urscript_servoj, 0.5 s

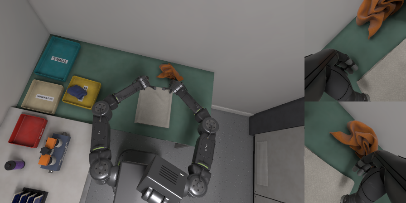R joints 79 20 -92 63 60 -61 53, 659 -93 61, -15 0 -99, 99 0 -15, 50, tips 12 8 104, 18 71 105, 3 71 105, -10 71 102, -23 73 92. L joints 71 21 -79 67 52 -68 49, 649 94 64, -16 0 -99, -99 1 16, 50, tips 12 -8 104, 18 -70 105, 3 -71 105, -11 -71 102, -23 -73 92. Torso joints 709. Base. Camera 156 92 1213, 31 -6 -95, 15 -98 11
servoj([1.3706, 0.3412, -1.6127, 1.1072, 1.0514, -1.0604, 0.9190]) # right
rq_move(96) # right
set_thumb([0.012, 0.008, 0.104]) # right
set_index([0.018, 0.071, 0.105]) # right
set_middle([0.003, 0.071, 0.105]) # right
set_ring([-0.010, 0.071, 0.102]) # right
set_little([-0.023, 0.073, 0.092]) # right
servoj([1.2471, 0.3644, -1.3815, 1.1689, 0.9045, -1.1784, 0.8603]) # left
rq_move(96) # left
set_thumb([0.012, -0.008, 0.104]) # left
set_index([0.018, -0.070, 0.105]) # left
set_middle([0.003, -0.071, 0.105]) # left
set_ring([-0.011, -0.071, 0.102]) # left
set_little([-0.023, -0.073, 0.092]) # left
set_torso([0.709])
set_base([0.000, 0.000, 0.0000])

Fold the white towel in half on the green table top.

servoj([1.3096, 0.3119, -1.6184, 1.0309, 1.0213, -0.9953, 0.9034]) # right
rq_move(95) # right
servoj([1.1938, 0.3178, -1.3941, 1.0720, 0.8581, -1.0974, 0.8579]) # left
set_index([0.018, -0.071, 0.105]) # left
set_base([0.000, 0.000, -0.0005])
